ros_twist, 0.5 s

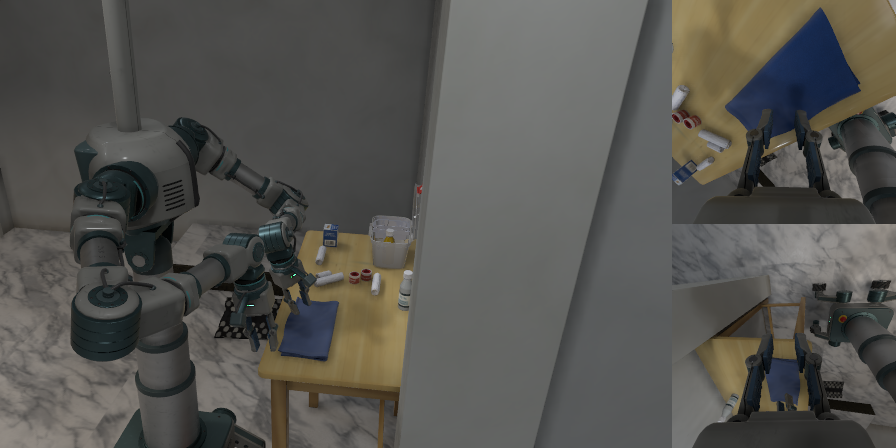R 350 -248 177, 17 -1 -98, -98 2 -17, 28. L 379 28 96, 27 16 -95, -64 -71 -30, 28. Base. Camera 583 -1177 909, -9 90 -43, 99 11 4

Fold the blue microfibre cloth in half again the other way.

right_twist: {linear: {x: -0.001, y: -0.010, z: 0.006}, angular: {x: 0.01, y: 0.02, z: 0.00}}
right_gripper: {position: 0.028}
left_twist: {linear: {x: 0.036, y: -0.109, z: 0.029}, angular: {x: -0.15, y: 0.17, z: 0.68}}
left_gripper: {position: 0.028}
cmd_vel: {linear: {x: 0.000, y: 0.000}, angular: {z: 0.000}}
